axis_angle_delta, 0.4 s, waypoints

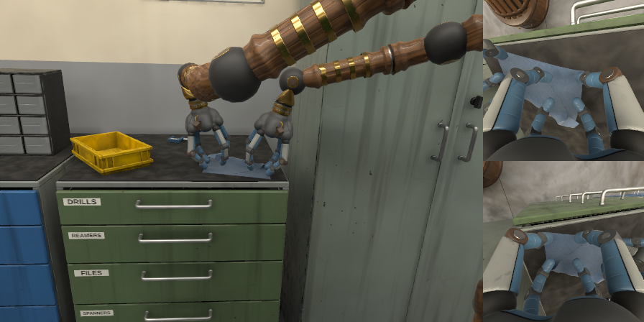R 520 509 986, 2 31 -95, 76 62 21, 65, tips 0 -42 179, 42 0 179, 0 42 179, -42 0 179. L 573 661 986, -3 -26 -97, -63 75 -18, 65, tips 0 42 179, 43 0 178, 0 -42 179, -42 0 179. Camera -518 647 1344, 95 -7 -31, -6 -100 3

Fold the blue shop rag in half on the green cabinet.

right position: 0.0 -0.1 -1.2; rotation: 0.51 -0.55 0.66 0.4; gripper: 6.5; index: -0.1 0.0 0.0; middle: 0.0 0.0 0.0; ring: 0.0 0.0 0.0
left position: 0.0 0.0 -1.1; rotation: 0.77 -0.59 -0.25 0.2; gripper: 6.6; thumb: 0.0 0.0 0.0; index: 0.0 0.0 0.0; middle: 0.0 0.0 0.0; ring: -0.1 0.0 0.0
